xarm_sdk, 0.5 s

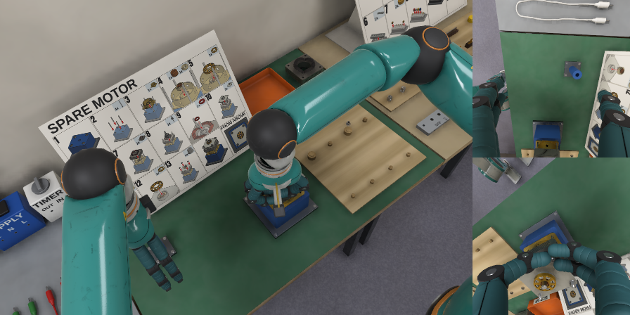R 497 -4 126, 5 -9 -99, 69 72 -3, 0, tips 0 -9 129, 12 4 128, -12 10 131. L 596 225 172, 0 0 -100, 97 -25 0, 126, tips 0 76 146, 12 -74 147, -12 -74 147. Base. Camera 277 262 778, 44 -36 -82, -75 -65 -11
right.set_servo_cartesian([496.7, -4.4, 126.3, -178.3, 5.8, 136.3])
right.set_gripper_position(0)
right.move_thumb(0.0, -9.0, 129.1)
right.move_index(11.5, 4.4, 128.3)
right.move_middle(-11.5, 10.1, 131.4)
left.set_servo_cartesian([596.1, 224.9, 172.0, -179.7, 0.0, 75.4])
left.set_gripper_position(850)
left.move_thumb(0.0, 75.7, 145.8)
left.move_index(11.5, -74.1, 146.6)
left.move_middle(-11.5, -73.9, 146.6)
base.move(0.0, 0.0, 0.0)

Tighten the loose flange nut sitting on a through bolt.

right.set_servo_cartesian([503.2, -2.7, 126.3, -184.5, 4.2, 74.0])
right.move_thumb(0.0, -5.7, 127.0)
right.move_index(11.5, 4.9, 128.5)
right.move_middle(-11.5, 4.6, 128.7)
left.set_servo_cartesian([595.9, 224.9, 171.6, -179.7, 0.0, 75.4])
left.set_gripper_position(848)
left.move_thumb(0.0, 75.6, 145.9)
left.move_index(11.5, -74.0, 146.7)
left.move_middle(-11.5, -73.8, 146.7)
